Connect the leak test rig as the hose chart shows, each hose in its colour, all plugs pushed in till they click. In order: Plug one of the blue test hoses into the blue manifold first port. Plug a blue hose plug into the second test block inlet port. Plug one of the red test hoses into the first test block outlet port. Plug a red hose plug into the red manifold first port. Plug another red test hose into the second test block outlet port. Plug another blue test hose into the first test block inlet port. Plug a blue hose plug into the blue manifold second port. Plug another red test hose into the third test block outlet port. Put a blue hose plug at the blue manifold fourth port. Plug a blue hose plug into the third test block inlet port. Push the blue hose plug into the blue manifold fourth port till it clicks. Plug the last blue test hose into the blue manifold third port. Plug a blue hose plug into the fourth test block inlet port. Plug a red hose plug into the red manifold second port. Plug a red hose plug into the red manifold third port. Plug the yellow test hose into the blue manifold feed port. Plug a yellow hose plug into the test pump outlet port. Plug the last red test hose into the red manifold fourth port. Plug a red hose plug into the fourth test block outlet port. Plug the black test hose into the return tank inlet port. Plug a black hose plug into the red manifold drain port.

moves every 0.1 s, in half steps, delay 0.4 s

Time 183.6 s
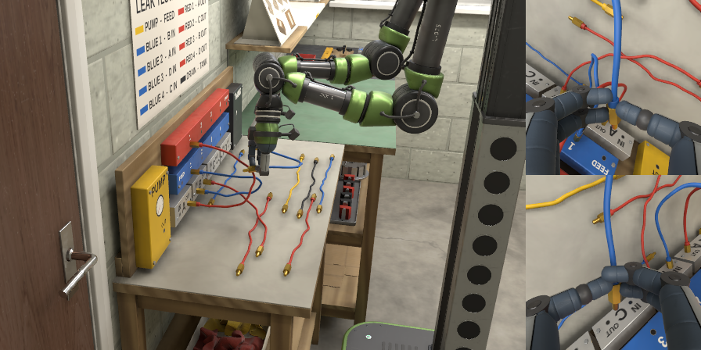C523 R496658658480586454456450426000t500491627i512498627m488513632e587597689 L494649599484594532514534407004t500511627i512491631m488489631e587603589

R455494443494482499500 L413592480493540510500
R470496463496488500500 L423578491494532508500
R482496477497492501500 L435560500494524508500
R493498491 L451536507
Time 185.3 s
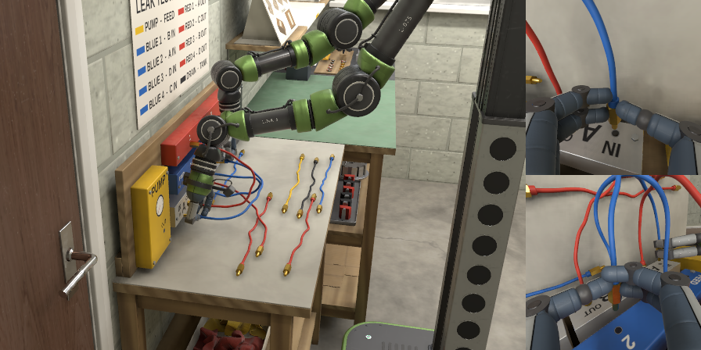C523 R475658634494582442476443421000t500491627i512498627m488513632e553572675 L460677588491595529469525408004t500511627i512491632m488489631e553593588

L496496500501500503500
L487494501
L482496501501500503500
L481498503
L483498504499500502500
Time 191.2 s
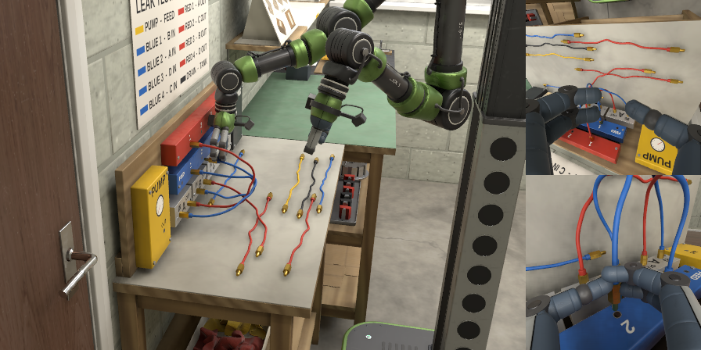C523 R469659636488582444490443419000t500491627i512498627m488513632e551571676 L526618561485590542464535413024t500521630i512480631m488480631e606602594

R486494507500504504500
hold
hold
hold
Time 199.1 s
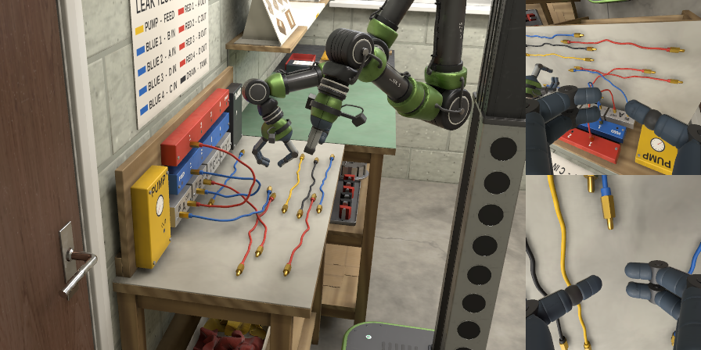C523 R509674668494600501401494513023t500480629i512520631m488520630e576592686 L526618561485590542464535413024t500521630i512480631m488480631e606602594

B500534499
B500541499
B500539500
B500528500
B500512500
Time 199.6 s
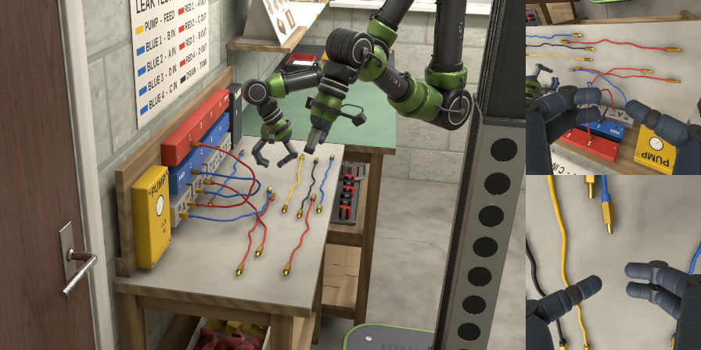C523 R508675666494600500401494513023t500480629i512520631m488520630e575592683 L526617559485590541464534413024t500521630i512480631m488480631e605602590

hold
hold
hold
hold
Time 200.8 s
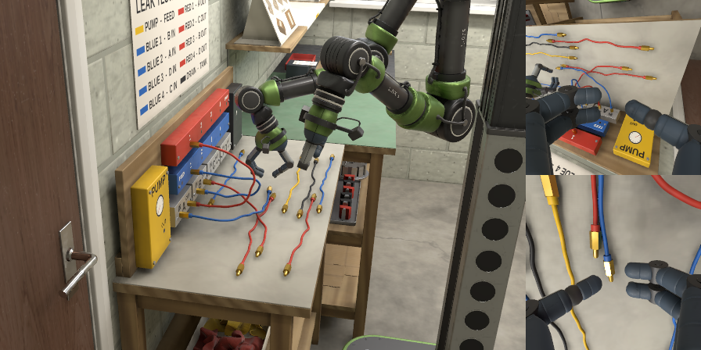C523 R504674648494600501401494513023t500480629i512520631m488520630e571592667 L522618541485589542464535413024t500521630i512480631m488480631e601602574

R505538498500496500500
R507574499502494501500
R511582500502494501500
R506562501 L503498503
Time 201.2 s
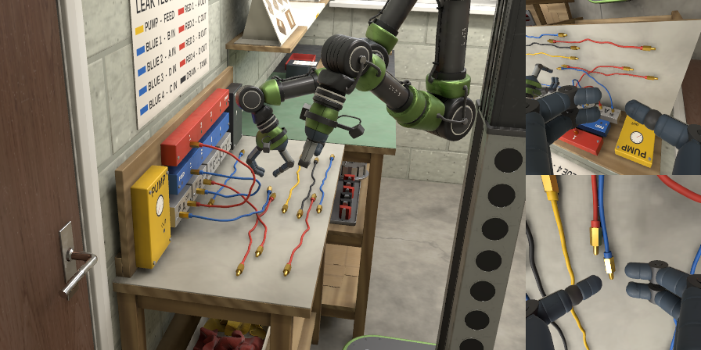C523 R505674650494600501401494513023t500480629i512520631m488520630e572592667 L522617543485590542464534413024t500521630i512480631m488480631e601602574

R506538501
R504522502
R506512501
Rt500498502
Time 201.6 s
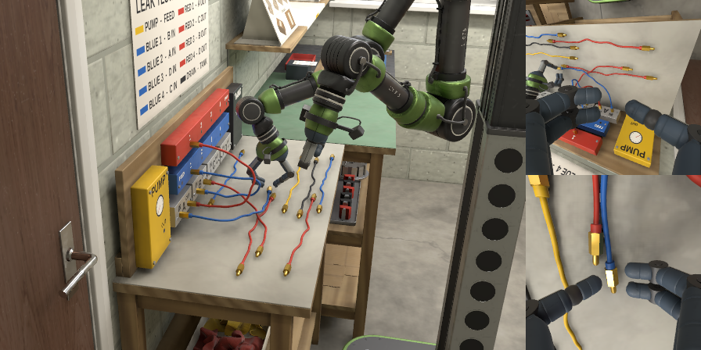C523 R505684649494600501401494511023t500480629i512520631m488520630e567589666 L522618542485590542464535413024t500521630i512480631m488480631e601602574

R504508502
Rt500501503i500496500m500496500
Rt500502502i500495500m500495500
R502508501499500502500i500495500
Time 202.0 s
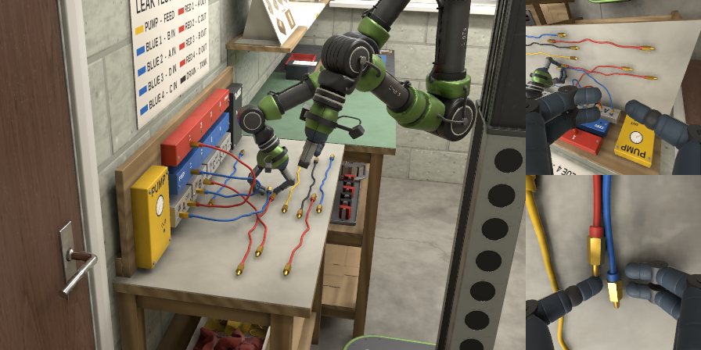C523 R506689649494600501401494510022t500481627i512520631m488520630e564587665 L522618542485590542464535413024t500521630i512480631m488480631e601602574

Rt500502502i500495500m500495500
Rt500502502i500495500m500495500
Ri500495500m500495500
R501506503t500497503i500498500m500500501
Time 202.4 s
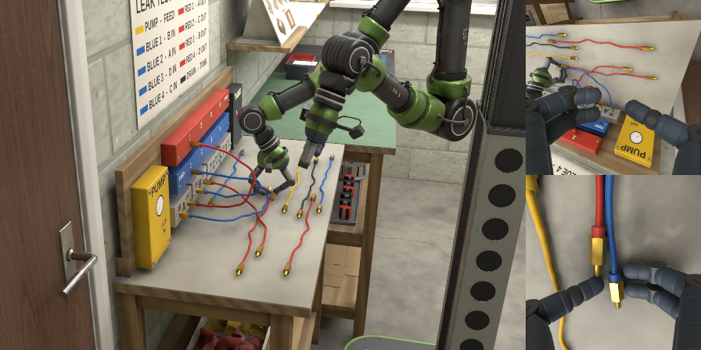C523 R506689649494600501401494510018t500483627i512517631m488518630e564587665 L522618542485590542464535413024t500521630i512480631m488480631e601602574

R501504503t500502500i500497498m500497498
R503502503t500507497i500494496m500493496
R503496503t500511494i500491494m500490494
R501490503
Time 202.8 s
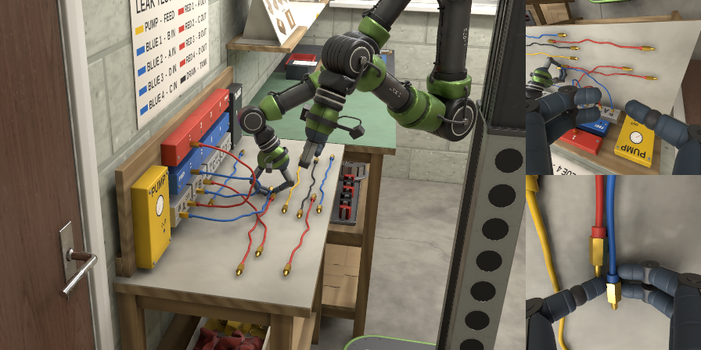C523 R506689649494600501401494510010t500485627i512513631m488513631e564587665 L522618542485590542464535413024t500521630i512480631m488480631e601602574

R502480501t500510495i500490495m500490495
R504472502
R504458500
R503448499
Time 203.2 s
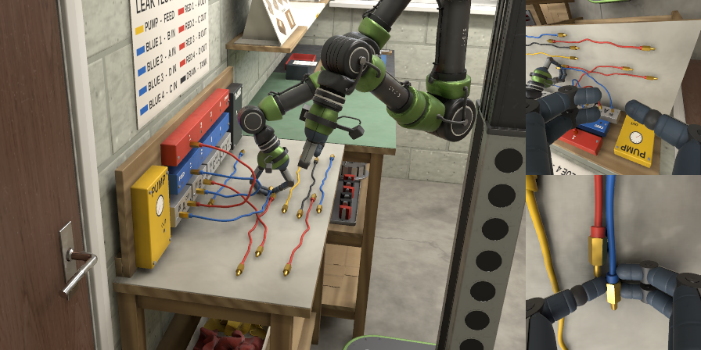C523 R506689649494600501401494510008t500487626i512511630m488512630e565587665 L522618542485590542464535413024t500521630i512480631m488480631e601602574

R503460497
R503478499
hold
hold
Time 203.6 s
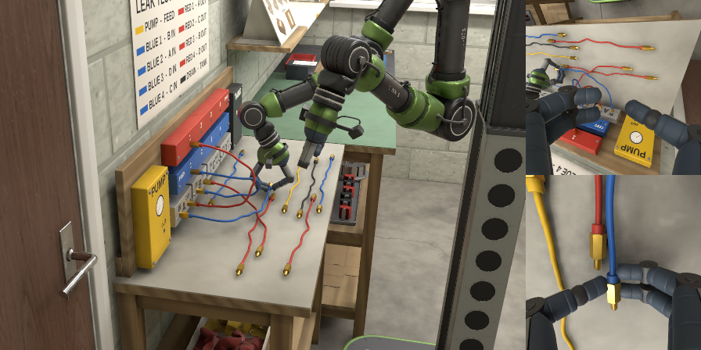C523 R506685649493600501401493510007t500487627i512511630m488512630e568590666 L522618542485590542464535413024t500521630i512480631m488480631e601602574

hold
hold
R500490500499494502500
R498482499501486503500
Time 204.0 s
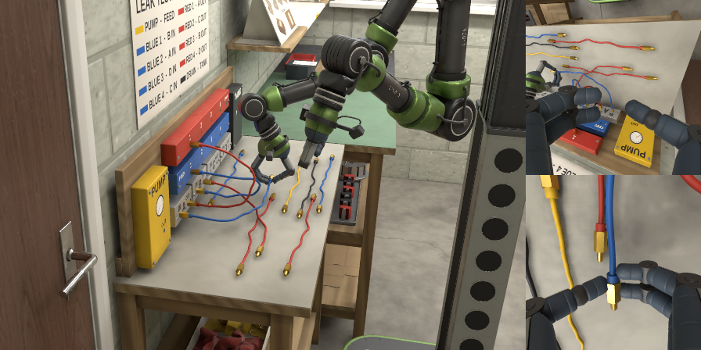C523 R506680649493600501401493510007t500487627i512511630m488511630e571591667 L522618542485590542464535413024t500521630i512480631m488480631e601602574

R493472495501474507500
R490464493500462509500
R482456492500450515500
R476452494499442517500
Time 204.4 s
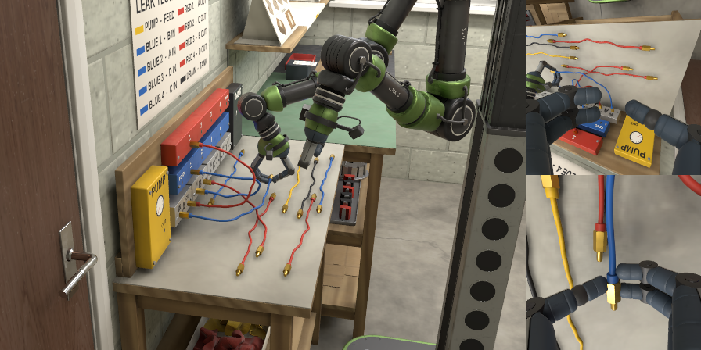C523 R506679649493600501401493508007t500487627i512511630m488511630e571591667 L522618542485590542464535413024t500521630i512480631m488480631e601602574

R471454492497438516500
R465456489496436514500
R461460485497436512500
R456464481496436514500
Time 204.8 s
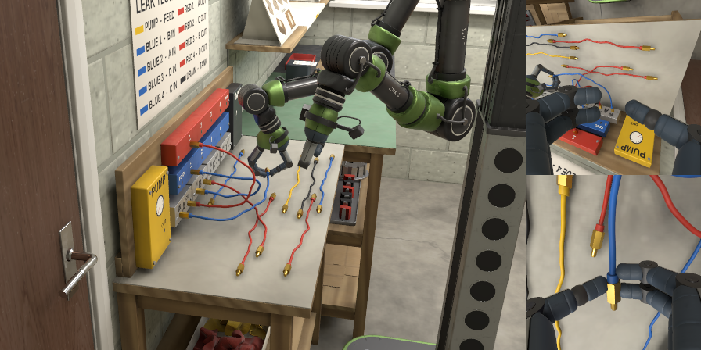C523 R503673648487599498402487485007t500487627i512511630m488511630e574593666 L522618542485590542464535413024t500521630i512480631m488480631e601602574

R452470479494436513500
R452476479492438514500
R450480478491438511500
R450484478489440510500
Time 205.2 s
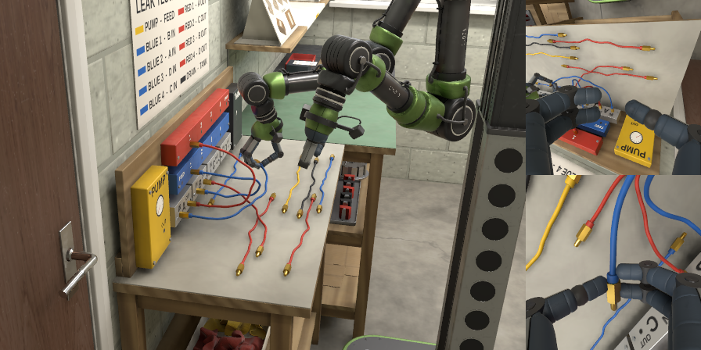C523 R497666645481598490416478450007t500487627i512511630m488511630e575593665 L522618542485590542464535413024t500521630i512480631m488480631e601602574

R448486479487440510500
R449488482487442510500
R445486485488444508500
R445486487489450506500
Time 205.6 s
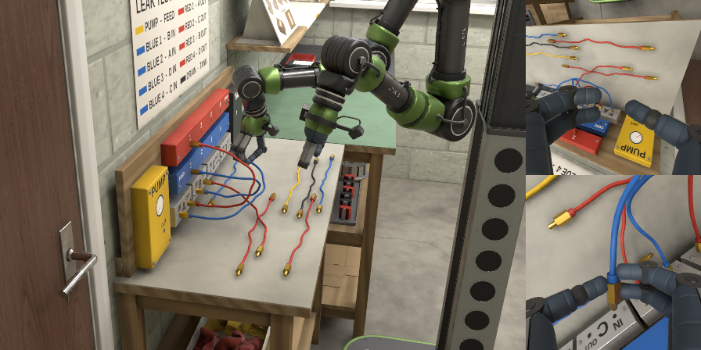C523 R488662641480595477442470424007t500487627i512511630m488511630e572591664 L522618542485590542464535413024t500521630i512480631m488480631e601602574

R447488492491460505500
R453492497494472504500
R463494504497484503500
R475496507
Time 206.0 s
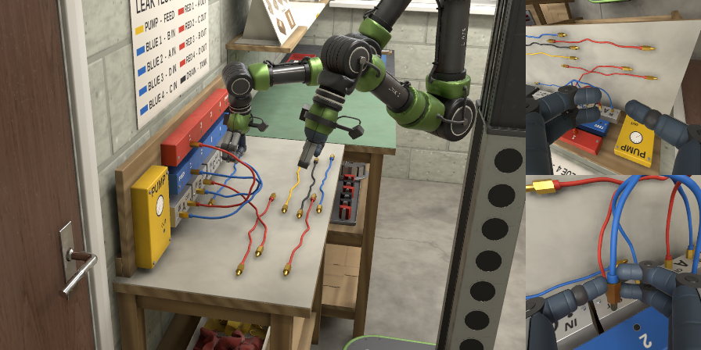C523 R478660637486592464472462412007t500487627i512511630m488511630e565587663 L522618542485590542464535413024t500521630i512480631m488480631e601602574

R487498505
hold
R501498503
hold
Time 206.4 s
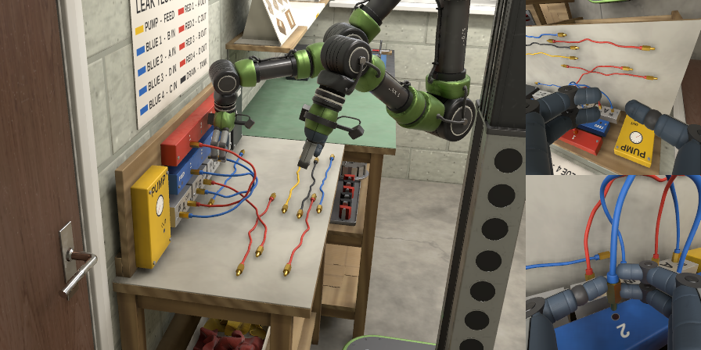C523 R470659636491591459487458410007t500487627i512511630m488511630e556580662 L522618542485590542464535413024t500521630i512480631m488480631e601602574

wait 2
R497502501499498497500
R494504499
R488502502
R486500503
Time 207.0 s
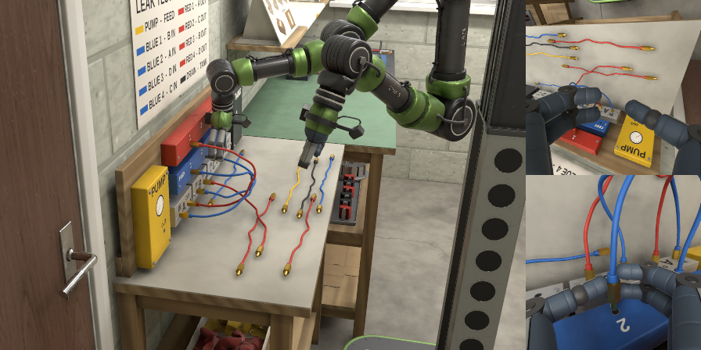C523 R469659637491591459488458410007t500487627i512511630m488511630e554578662 L522618542485590542464535413024t500521630i512480631m488480631e601602574

R485498504499502506500
R488498503502506512500
R492498503
hold
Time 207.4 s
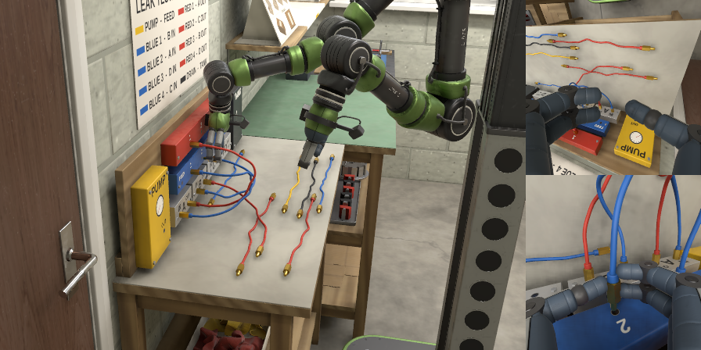C523 R467660636492591458488458410007t500487627i512511630m488511630e551576662 L522618542485590542464535413024t500521630i512480631m488480631e601602574

hold
R497496503499500502500
hold
R498496504
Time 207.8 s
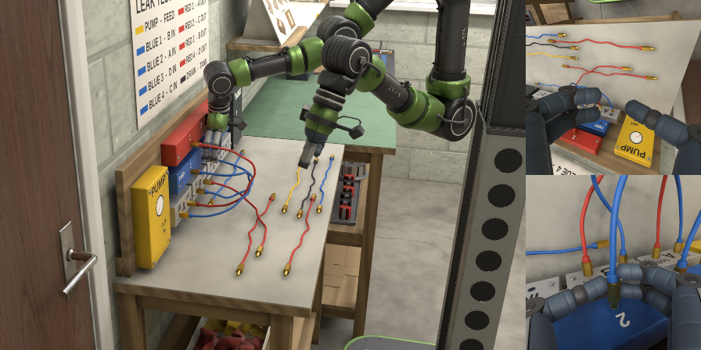C523 R465660637487590459488458410007t500487627i512511630m488512630e551576662 L522618542485590542464535413024t500521630i512480631m488480631e601602574

hold
hold
R501496503501502507500
R501492503503506514500
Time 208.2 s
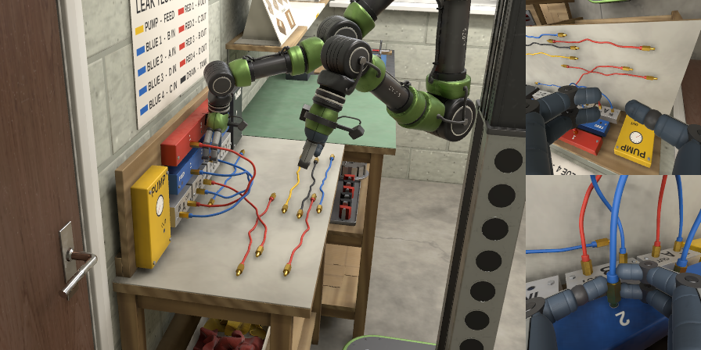C523 R465660637487590459488457410007t500487627i512511630m488512630e551576662 L522618542485590542464535413024t500521630i512480631m488480631e601602574

R503490503503508519500
R502488505503510519500
R497490507503506514500t500511494i500490495m500490494
R492492508500504509500
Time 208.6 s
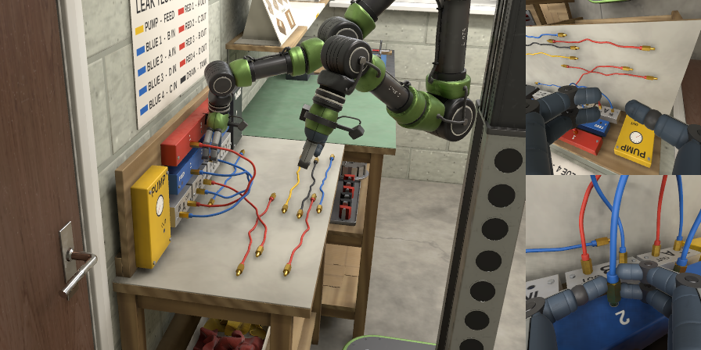C523 R465660637485590459488458410007t500487627i512511630m488512630e551576662 L522618542485590542464535413024t500521630i512480631m488480631e601602574

R488494508499502506500
R483496508
R481496509
R479494508
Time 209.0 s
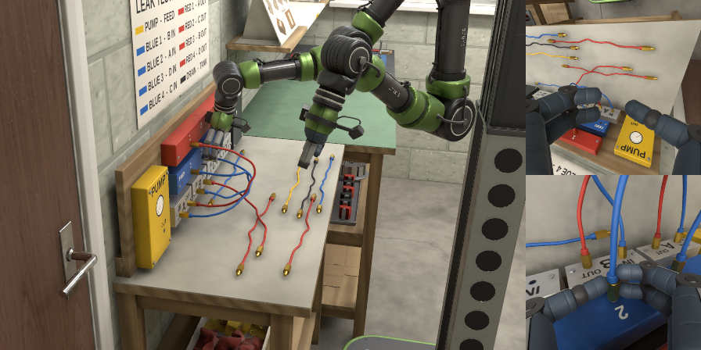C523 R464659637474589462488458410007t500487627i512511630m488512631e558583662 L522618542485590542464535413024t500521630i512480631m488480631e601602574

hold
hold
hold
hold
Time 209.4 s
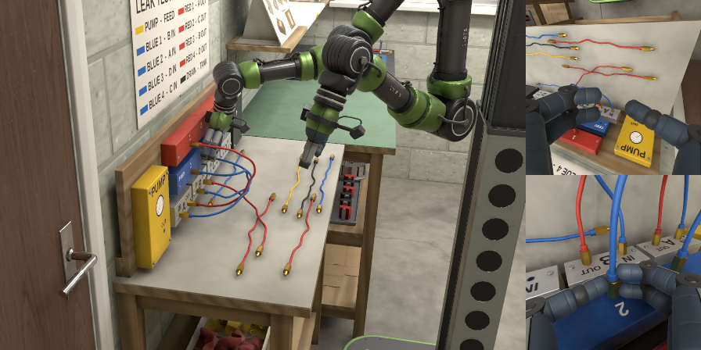C523 R462658638472588462488458410007t500487627i512511630m488511630e558582662 L522618542485590542464535413024t500521630i512480631m488480631e601602574

R500498504
R507498503t500507497i500492496m500492496
Rt500502499i500497499m500497499
R507500503t500499500i500501500m500501500
Rt500498500i500502500m500502500
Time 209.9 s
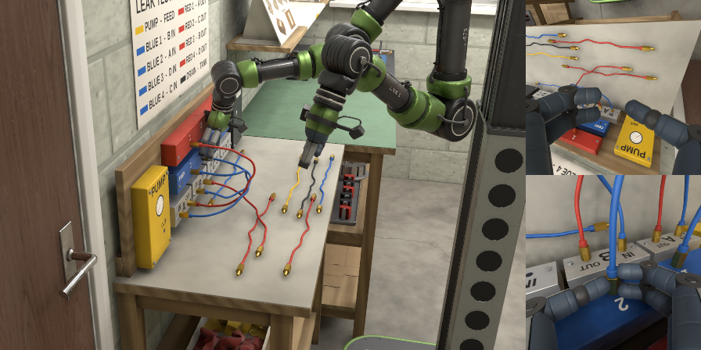C523 R462658638472588462488458410006t500488626i512511631m488511630e556581662 L522618542485590542464535413024t500521630i512480631m488480631e601602574

Rt500497500i500503499m500503500
Rt500496500i500504499m500504500
Rt500494501i500507499m500508499
Rt500495502i500505500m500506500
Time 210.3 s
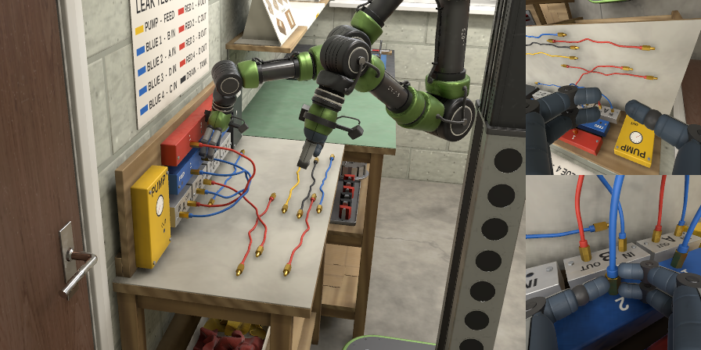C523 R462658638472588462488457410008t500487626i512513632m488512631e558582663 L522618542485590542464535413024t500521630i512480631m488480631e601602574

Rt500496502
Rt500498502
R504496502
R507490503t500499501
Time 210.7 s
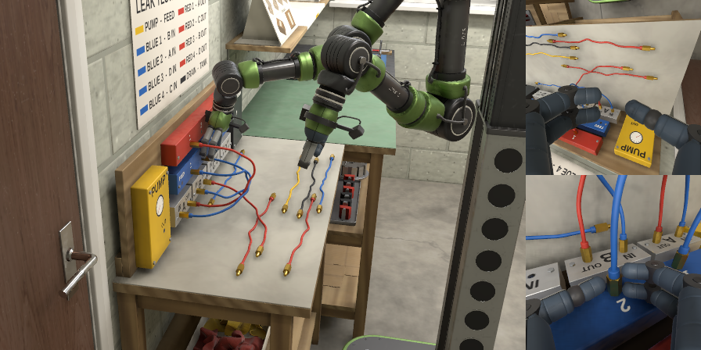C523 R462658638472588462488458410018t500482627i512518631m488518630e558582663 L522618542485590542464535413024t500521630i512480631m488480631e601602574

R515484506
R531472514
R544460524
R563452541
R575452559502498501500
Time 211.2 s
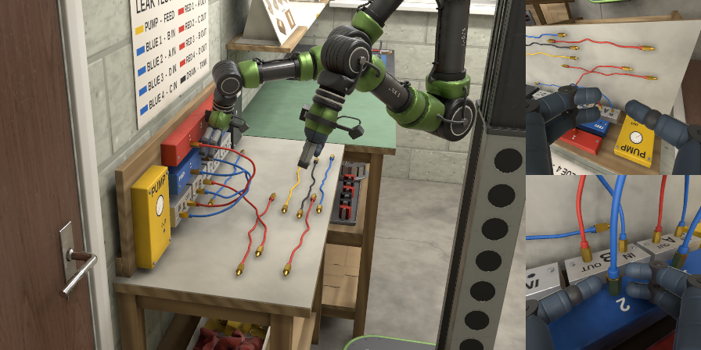C523 R462658638472588462488457410023t500479629i512520631m488520631e558583663 L522618542485590542464535413024t500521630i512480631m488480631e601602574

R589458576
R597462588502498501500
R605462594502498501500
R610460598504498502500
